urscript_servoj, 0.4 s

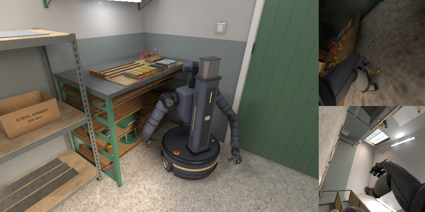R joints -27 38 -94 50 137 -79 95, -332 -188 228, -13 99 8, -89 -15 43, 45, tips 15 17 124, 21 77 125, 4 77 125, -12 78 122, -27 80 109. L joints -1 36 -40 71 63 -17 -46, 376 260 12, 5 6 -100, -74 67 0, 13, tips 17 -27 107, 17 -67 108, 7 -43 74, -10 -41 66, -22 -39 60. Torso joints 191. Base. Camera -1069 830 1314, 80 -38 -46, -42 -91 1
servoj([-0.4715, 0.6590, -1.6370, 0.8731, 2.3841, -1.3794, 1.6620]) # right
rq_move(135) # right
set_thumb([0.015, 0.017, 0.124]) # right
set_index([0.021, 0.077, 0.125]) # right
set_middle([0.004, 0.077, 0.125]) # right
set_ring([-0.012, 0.078, 0.122]) # right
set_little([-0.027, 0.080, 0.109]) # right
servoj([-0.0144, 0.6243, -0.6951, 1.2384, 1.0987, -0.2895, -0.8011]) # left
rq_move(219) # left
set_thumb([0.017, -0.027, 0.107]) # left
set_index([0.017, -0.067, 0.108]) # left
set_middle([0.007, -0.043, 0.074]) # left
set_ring([-0.010, -0.041, 0.066]) # left
set_little([-0.022, -0.039, 0.060]) # left
set_torso([0.191])
set_base([0.000, 0.000, 0.0000])

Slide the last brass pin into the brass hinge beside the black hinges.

set_thumb([0.015, 0.016, 0.124]) # right
set_index([0.021, 0.078, 0.126]) # right
set_middle([0.004, 0.076, 0.125]) # right
set_ring([-0.012, 0.077, 0.122]) # right
servoj([0.0382, 0.6130, -0.7743, 1.1435, 1.2796, -0.2299, -0.9518]) # left
rq_move(221) # left
set_thumb([0.017, -0.024, 0.106]) # left
set_index([0.017, -0.066, 0.107]) # left
set_middle([0.007, -0.043, 0.073]) # left
set_little([-0.021, -0.039, 0.059]) # left
set_base([0.000, 0.000, 0.0003])
